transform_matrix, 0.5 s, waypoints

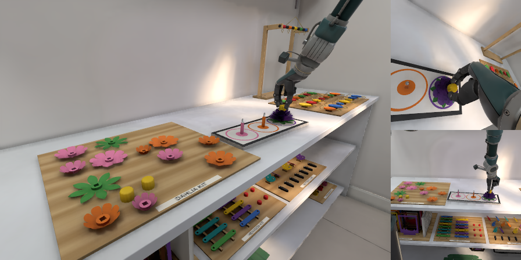R 263 -651 81, 0 1 -100, 76 -65 -1, 22, tips 15 25 125, 24 61 126, 7 64 126, -10 40 66, -22 39 59. Base. Camera 100 158 261, 54 -77 -35, -82 -57 -2
matrix: 0.653 0.758 -0.001 0.263 0.758 -0.653 0.007 -0.651 0.004 -0.006 -1.000 0.081; gripper: 0.022; thumb: 0.015 0.025 0.125; index: 0.024 0.061 0.126; middle: 0.007 0.064 0.126; ring: -0.010 0.040 0.066; little: -0.022 0.039 0.059
base: 0.000 0.000 0.000

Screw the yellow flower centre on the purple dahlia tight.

matrix: 0.886 0.463 0.000 0.262 0.463 -0.886 0.006 -0.650 0.002 -0.005 -1.000 0.080; gripper: 0.004; thumb: 0.016 0.039 0.122; index: 0.023 0.054 0.123; middle: 0.006 0.055 0.123; ring: -0.010 0.040 0.062; little: -0.020 0.040 0.056
